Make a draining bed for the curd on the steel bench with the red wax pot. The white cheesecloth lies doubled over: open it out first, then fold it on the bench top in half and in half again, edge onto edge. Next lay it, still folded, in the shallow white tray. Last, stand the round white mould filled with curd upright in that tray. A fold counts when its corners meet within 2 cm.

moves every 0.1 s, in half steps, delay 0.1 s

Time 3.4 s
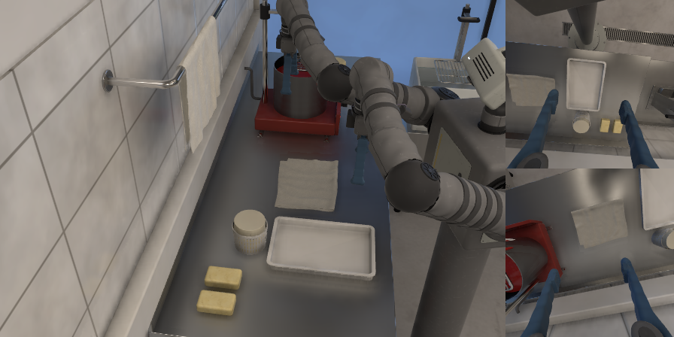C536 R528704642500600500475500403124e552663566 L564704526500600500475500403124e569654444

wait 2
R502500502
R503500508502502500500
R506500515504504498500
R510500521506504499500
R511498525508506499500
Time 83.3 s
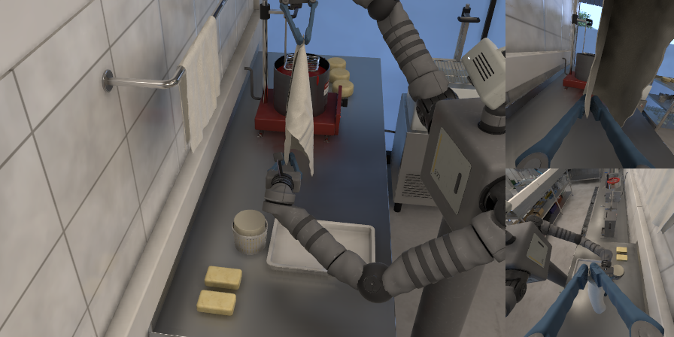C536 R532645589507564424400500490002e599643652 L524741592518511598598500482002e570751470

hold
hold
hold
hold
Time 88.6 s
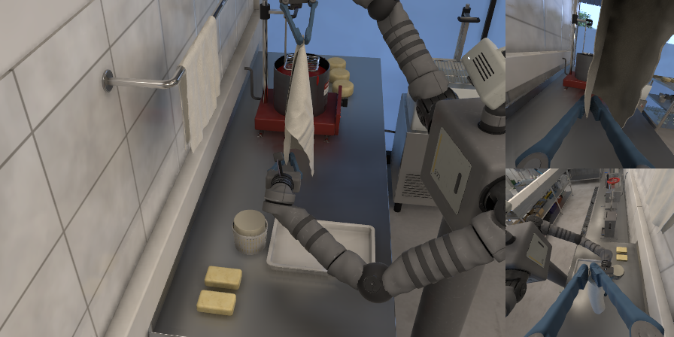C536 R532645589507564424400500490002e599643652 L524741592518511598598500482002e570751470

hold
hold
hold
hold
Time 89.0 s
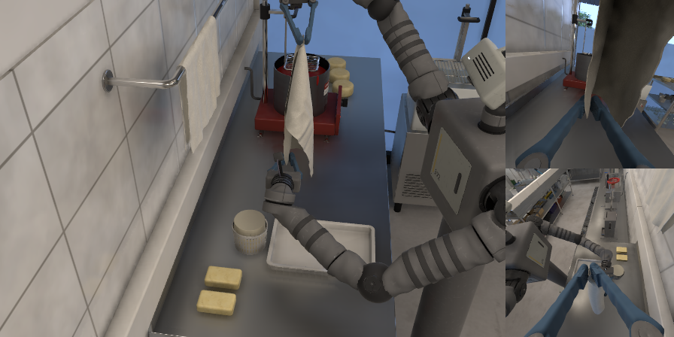C536 R532645589507564424400500490002e599643652 L524741592518511598598500482002e570751470

hold
hold
hold
R506502505502500500500 L500500502500500502500
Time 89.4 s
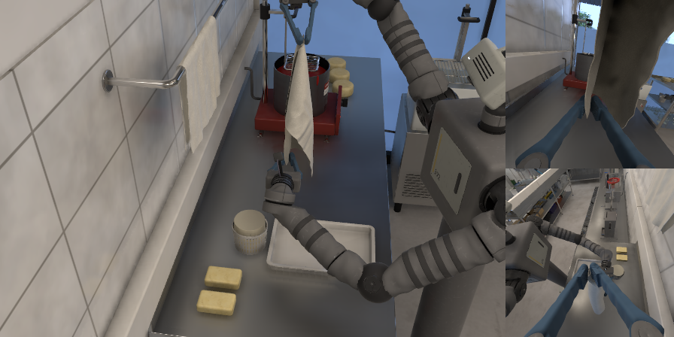C536 R532645589507564424400500490002e599643652 L524741592518511598598500482002e570751470

R511504509504500500500 L498500504500500504500
R518506516508498501500 L495498508497498508500
R526510521510498501500 L491496509497498512500
R535514530514496504500 L489496513496498518500
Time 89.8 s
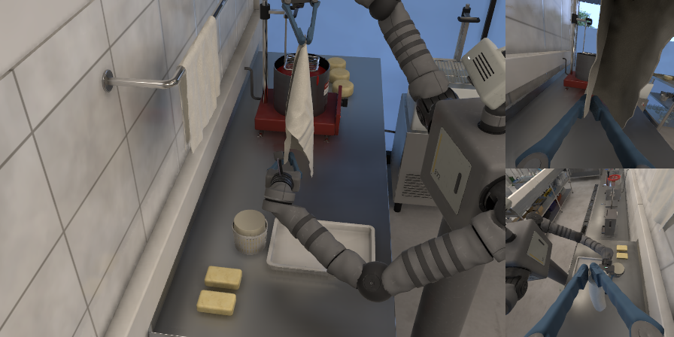C536 R534646591507566426401500490002e601643653 L524741593517512598598503482002e570750470

R544518539518494504500e528508519 L486494517496498522500
R553524548524492505500 L484494520493496527500
R560528555528492505500 L479492524492496533500
R568532560530492505500 L479490526490496537500
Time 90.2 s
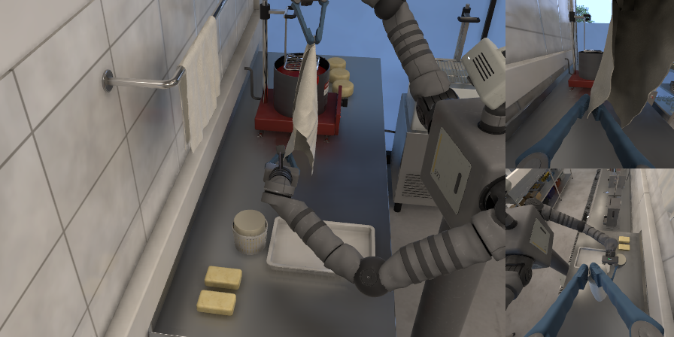C536 R540648597508573432401499488002e605644656 L522740595515516598598513483002e568747472

R571536564530492505500 L477488530490496539500
R571542566530490505500 L475488529490494539500
R567546568532490504500 L475488529490494539500
R565550568532490504500 L474486531489494541500
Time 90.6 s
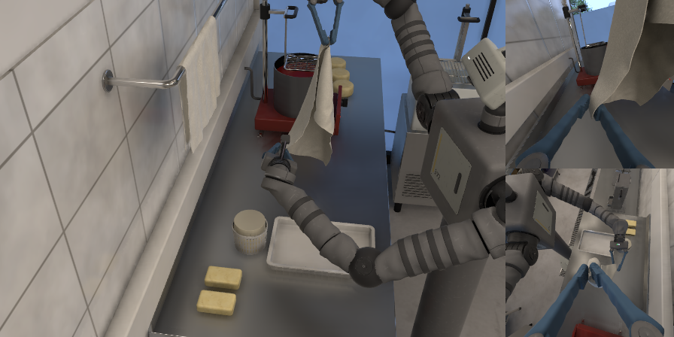C536 R554655609507585447402497482002e615646661 L517738601507525597592536484002e565741474

R561554567530490503500 L474484531489494541500
R561558567528488505500e564518519 L472484533489494543500
R559562567528488505500e575508512 L472484533489494543500
R557562567528490505500e584500503 L474482533489496543500
